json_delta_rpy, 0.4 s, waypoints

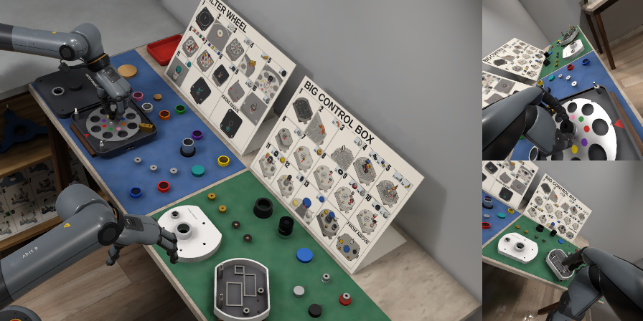R 464 -317 1073, 0 0 -100, 100 0 0, 96, tips 17 -13 122, 29 106 123, 6 107 125, -18 107 121. L 539 276 924, -1 0 -100, -60 80 0, 11, tips 17 -26 123, 25 -63 125, 6 -45 63, -14 -43 56. Base. Camera 291 -1117 2180, 30 64 -71, 93 -35 8

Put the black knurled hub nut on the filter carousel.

{"right": {"position": {"x": 0.7, "y": -0.1, "z": -0.4}}, "left": {"position": {"x": 0.7, "y": 0.8, "z": -0.1}, "rotation": {"roll": -0.1, "pitch": 0.0, "yaw": -14.5}, "grip": 0.00, "thumb": {"thumb_x": 1.5, "thumb_y": -9.1, "thumb_z": -2.0}, "index": {"index_x": -0.9, "index_y": 7.2, "index_z": -1.6}, "middle": {"middle_x": 0.0, "middle_y": 0.0, "middle_z": -0.1}, "ring": {"ring_x": 0.1, "ring_y": 0.0, "ring_z": -0.1}}, "base": {"forward": -0.2, "left": 0.0, "turn_left": 0.0}}
